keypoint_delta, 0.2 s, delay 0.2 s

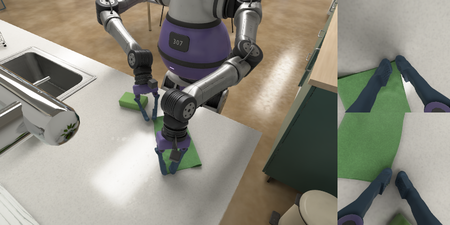R -73 561 540, 15 77 -62, -97 0 -24, 9. L -7 561 328, -13 94 -30, -95 -21 -23, 9. Camera 1491, -1 71 71, 100 1 0

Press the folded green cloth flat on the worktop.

R498474507523500505478500494 L500476504477495495524505506
